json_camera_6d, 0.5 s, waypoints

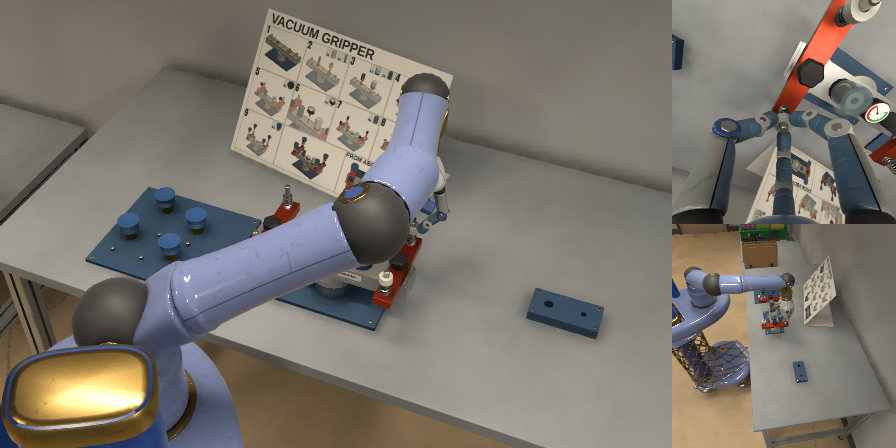R 128 -1 1456, -1 73 68, -91 -29 29, 16, tips 0 -16 146, 14 8 146, -14 8 146. Base. Camera 1145, 1 -73 -68
{"arm": {"position": [0.128, -0.001, 1.456], "rotation": [-0.409, 0.619, -0.670, -0.913, -0.285, 0.293], "gripper": 0.016, "thumb": [0.000, -0.016, 0.146], "index": [0.014, 0.008, 0.146], "middle": [-0.014, 0.008, 0.146]}, "base": [0.000, 0.000, 0.000]}

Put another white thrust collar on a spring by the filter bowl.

{"arm": {"position": [0.128, 0.003, 1.460], "rotation": [-0.409, 0.619, -0.670, -0.913, -0.285, 0.294], "gripper": 0.001, "thumb": [0.000, -0.008, 0.143], "index": [0.005, 0.003, 0.141], "middle": [-0.005, 0.001, 0.141]}, "base": [0.000, 0.000, 0.001]}
